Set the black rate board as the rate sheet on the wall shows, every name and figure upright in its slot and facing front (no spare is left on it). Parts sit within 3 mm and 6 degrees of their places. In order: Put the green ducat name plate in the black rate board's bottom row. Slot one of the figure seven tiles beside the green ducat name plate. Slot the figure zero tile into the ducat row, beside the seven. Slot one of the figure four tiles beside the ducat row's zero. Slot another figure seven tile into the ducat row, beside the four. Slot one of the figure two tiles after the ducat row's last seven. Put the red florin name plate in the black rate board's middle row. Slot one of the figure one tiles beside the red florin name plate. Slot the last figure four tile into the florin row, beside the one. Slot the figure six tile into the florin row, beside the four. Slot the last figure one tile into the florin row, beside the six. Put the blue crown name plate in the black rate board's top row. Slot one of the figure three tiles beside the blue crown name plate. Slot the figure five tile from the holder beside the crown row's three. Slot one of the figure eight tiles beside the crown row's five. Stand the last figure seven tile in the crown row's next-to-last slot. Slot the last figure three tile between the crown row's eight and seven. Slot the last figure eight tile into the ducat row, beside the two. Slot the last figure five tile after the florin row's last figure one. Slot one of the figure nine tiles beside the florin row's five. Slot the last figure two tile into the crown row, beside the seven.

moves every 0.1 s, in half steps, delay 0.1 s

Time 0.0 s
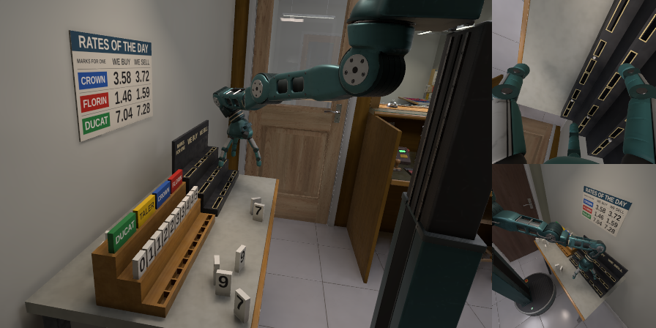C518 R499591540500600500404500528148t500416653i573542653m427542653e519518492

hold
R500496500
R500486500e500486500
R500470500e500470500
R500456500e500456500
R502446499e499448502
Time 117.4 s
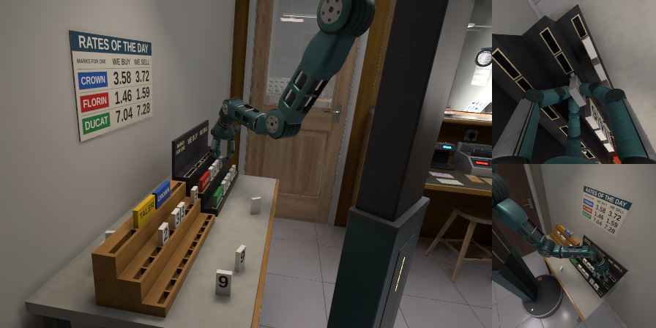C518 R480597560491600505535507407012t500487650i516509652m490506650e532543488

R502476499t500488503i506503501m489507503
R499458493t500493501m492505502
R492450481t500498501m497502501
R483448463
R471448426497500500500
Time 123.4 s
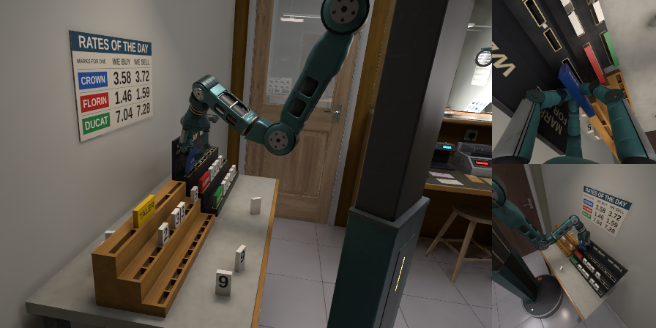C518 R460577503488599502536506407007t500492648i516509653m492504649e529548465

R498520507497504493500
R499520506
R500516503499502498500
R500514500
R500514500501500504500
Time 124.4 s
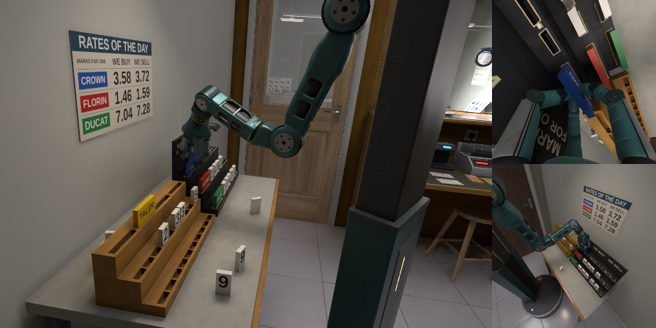C518 R459584504483599502533507406007t500492648i516509652m493504648e533550464

R498516501
R498522501
R500522500
hold
hold
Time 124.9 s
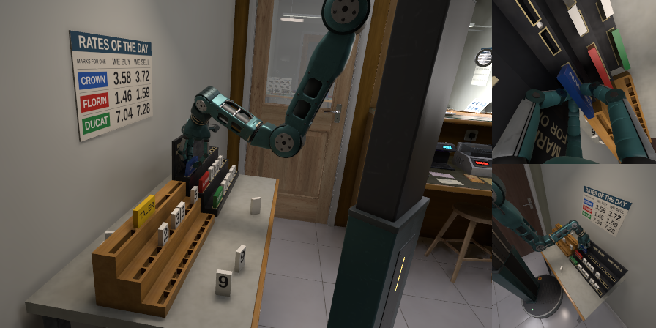C518 R459584504483599502533508406007t500492648i516509652m493504648e533550464

R501516502t500505497i480488489m511494493
Rt500496501i490494495m501500499
R501512502t500487504i501501500m490506503
R501506502t500484505i505503501m486508504
R501482502t500486504i506504501m485509504
R500454497t500493502m489506503
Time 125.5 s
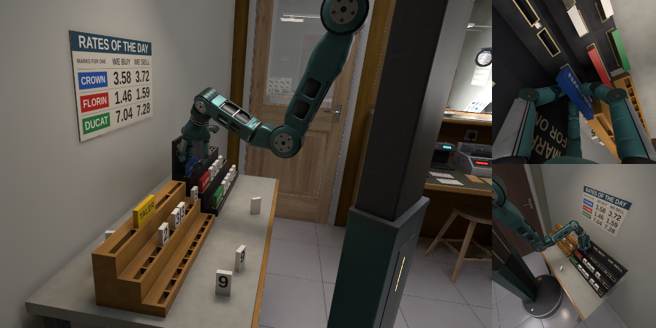C518 R459585504484599502533507406026t500478652i519511652m483510651e533550464

R502450480t500499500i502501500m496502501
R505462455m501500500
R506484424503498500500
R505500394
R507512377502498499500
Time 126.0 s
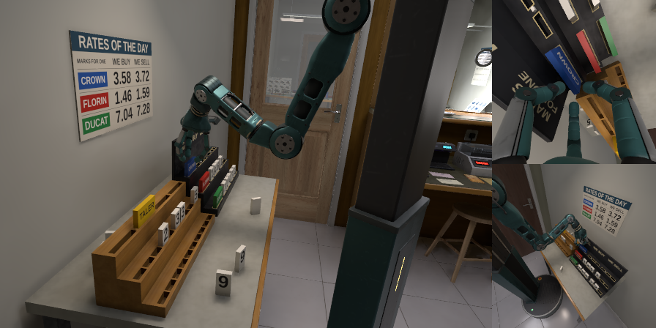C518 R460577493483599503534509406034t500475653i522513652m478513653e532550462

R508518373
R509526370499498498500
R509530367
R505530368499498498500
R501530373498498497500
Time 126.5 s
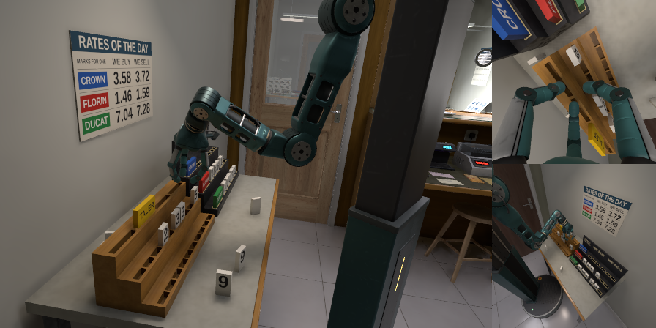C518 R462582459484599504535509407034t500475653i522513652m478513653e537551452

R493528385498498497500
R487528403498500497500
R486534437498502497500
R489540470
R497540493
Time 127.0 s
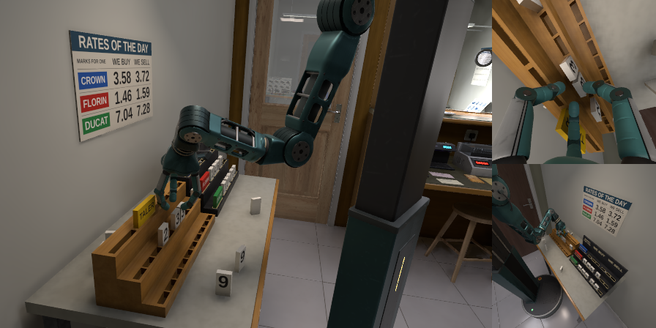C518 R460591435486599503535508407034t500475653i522513652m478513653e533549444

R501536502
R502522503
hold
hold
Rt500503500i498499500m503498500
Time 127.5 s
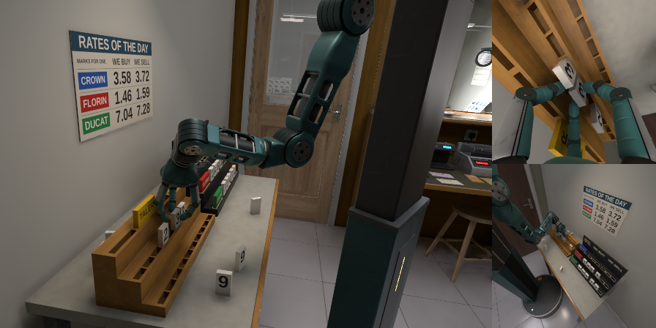C518 R460596434486599502535507407034t500475653i522513652m478513653e533549444

Rt500509500i493496500m508496500
Rt500512500i490494500m511494500
Rt500506500i492496500m507496500
Rt500504498i495497497m505497497
Rt500506497i492495495m508496495
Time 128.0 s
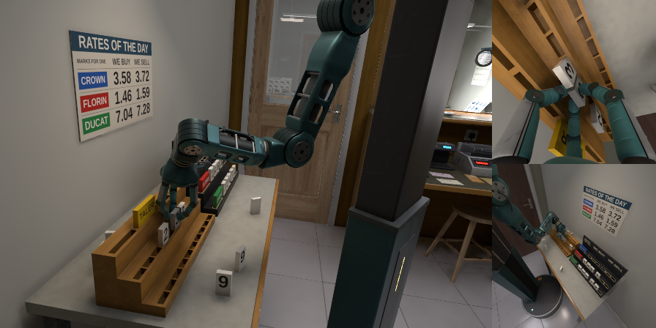C518 R460596434486599502535507407017t500484653i516509654m486508653e533549444

R500498500t500508495i489494493m510494493
R500490500m509495495
R502478499t500506497i488493494m508495496
R499468496
R498460497
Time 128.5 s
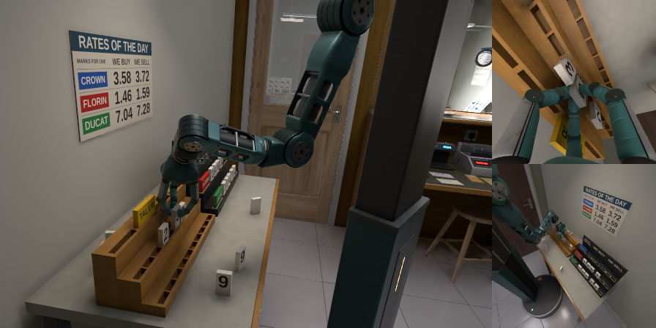C518 R460594434486599502535507407011t500488650i516509652m490506650e533549444

R496442498494500502500
R497428502490500503500
R498430520488498504500
R499442544490498503500
R503456580
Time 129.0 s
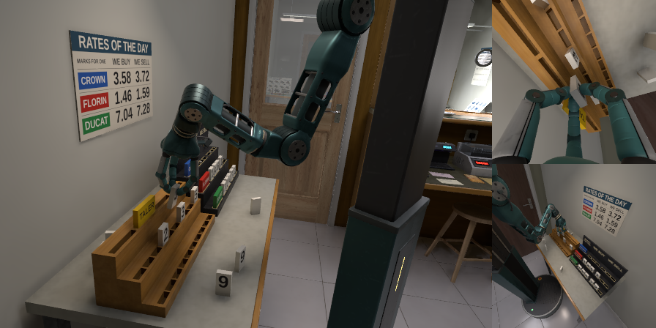C518 R459578436483599495536502407010t500489650i516509652m491505650e531549444

R508464609499500498500
R510472625503502498500
R511476632505502496500
R509478633507500497500
R509478633509500498500
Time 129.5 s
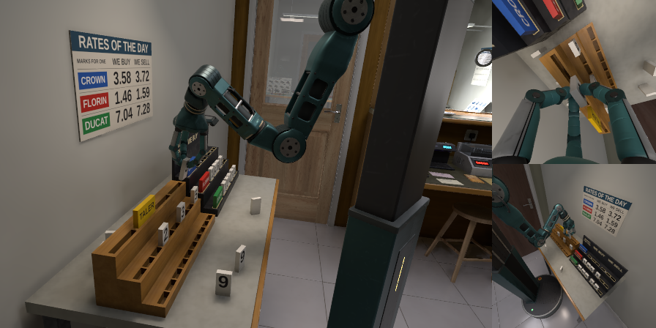C518 R461570466485599495535501407010t500489650i516509652m491505650e531550453

R511480632509500498500
R513480635507502499500
R513480635506502498500
R511482632506502498500
R508494625506500498500
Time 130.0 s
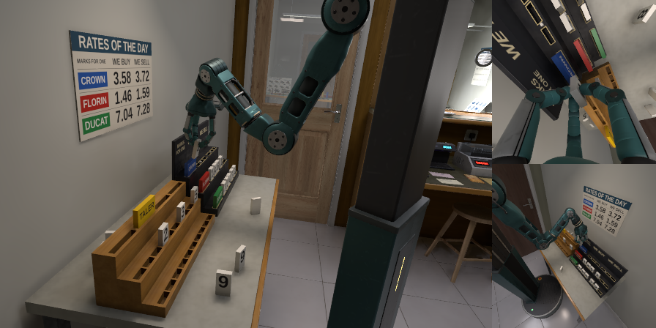C518 R464564501487599501535505407010t500489650i516509652m491505650e528548465

R503510613
R496534588
R491556559502500499500
R493560526
R495548507500500500500
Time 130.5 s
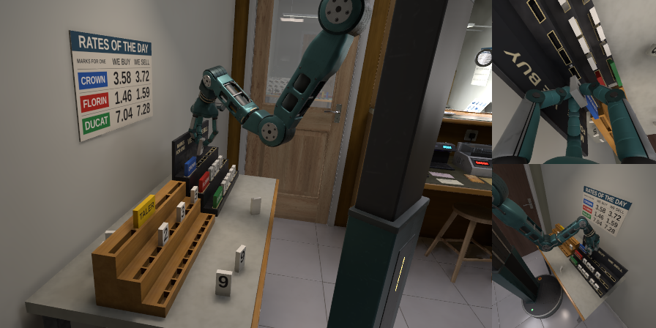C518 R464572525489599502535506407010t500489650i516509652m491505650e526545475

R499528498
hold
hold
hold
R497508500
